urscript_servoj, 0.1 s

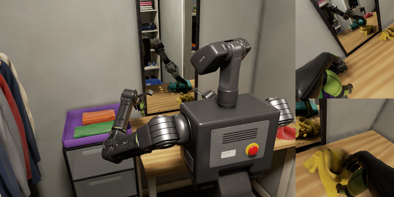R joints 46 14 -26 69 -1 -78 80, 681 -237 858, 30 22 -93, 57 -82 -1, 45, tips 15 17 124, 21 77 125, 4 77 125, -12 77 121, -28 80 109. L joints 43 35 -22 103 47 -78 22, 574 196 987, 14 -24 -96, -96 20 -19, 40, tips 14 -20 124, 21 -74 125, 4 -74 125, -12 -75 122, -27 -76 109. Torso joints 408. Base. Camera -597 386 1580, 90 -17 -40, -21 -98 -6
servoj([0.8054, 0.2406, -0.4531, 1.2067, -0.0210, -1.3595, 1.4000]) # right
rq_move(135) # right
set_thumb([0.015, 0.017, 0.124]) # right
set_index([0.021, 0.077, 0.125]) # right
set_middle([0.004, 0.077, 0.125]) # right
set_ring([-0.012, 0.077, 0.121]) # right
set_little([-0.028, 0.080, 0.109]) # right
servoj([0.7572, 0.6057, -0.3853, 1.7972, 0.8238, -1.3654, 0.3914]) # left
rq_move(150) # left
set_thumb([0.014, -0.020, 0.124]) # left
set_index([0.021, -0.074, 0.125]) # left
set_middle([0.004, -0.074, 0.125]) # left
set_ring([-0.012, -0.075, 0.122]) # left
set_little([-0.027, -0.076, 0.109]) # left
set_torso([0.408])
set_base([0.000, 0.000, 0.0000])

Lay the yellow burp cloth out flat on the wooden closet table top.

servoj([0.7971, 0.2279, -0.4585, 1.1691, -0.0375, -1.3202, 1.4167]) # right
rq_move(134) # right
set_index([0.021, 0.076, 0.125]) # right
set_little([-0.028, 0.079, 0.109]) # right
rq_move(149) # left
set_thumb([0.015, -0.019, 0.124]) # left
set_middle([0.004, -0.073, 0.125]) # left
set_ring([-0.012, -0.074, 0.122]) # left
set_little([-0.027, -0.077, 0.109]) # left
set_base([0.000, 0.000, 0.0002])
